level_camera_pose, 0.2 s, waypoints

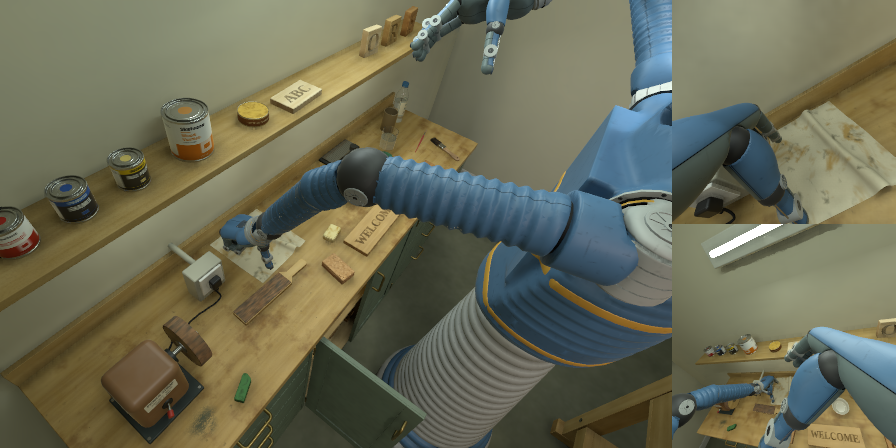R 322 357 889, -41 68 -61, -77 10 62, 154, tips 26 -17 196, 37 167 199, 7 168 200, -22 168 194. L -180 1054 783, 4 100 4, 82 -1 -57, 101, tips 26 14 197, 27 -156 201, 11 -71 120, -19 -64 106. Camera 2016, 9 74 66, 99 -12 0
R580589472459568439423510562154t500500500i500500500m500500500r500500500 L455764446504600504582499443101t500500500i500500500m500500500r500500500

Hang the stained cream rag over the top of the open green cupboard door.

R580589472460568439422510562154 L453770447503600504582500443101t501499500i500494498
